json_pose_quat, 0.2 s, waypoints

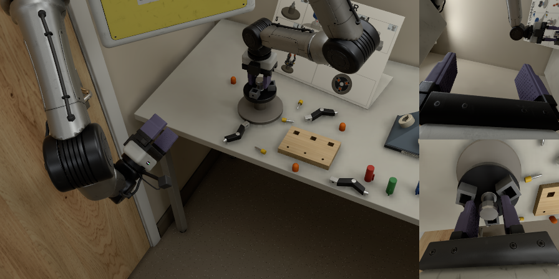R 224 -277 127, 0 0 -100, -72 -69 0, 37. L -28 69 290, 38 -85 37, 37 -23 -90, 94. Base. Camera -833 138 1100, 66 -15 -73, -30 -95 -9
{"right": {"position": [0.224, -0.277, 0.127], "rotation": [0.002, 0.919, -0.393, 0.000], "gripper": 0.037}, "left": {"position": [-0.028, 0.069, 0.290], "rotation": [0.273, -0.050, 0.558, -0.782], "gripper": 0.094}, "base": [0.000, 0.000, 0.000]}

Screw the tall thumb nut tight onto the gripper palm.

{"right": {"position": [0.225, -0.278, 0.128], "rotation": [0.000, 0.987, -0.164, -0.001]}}
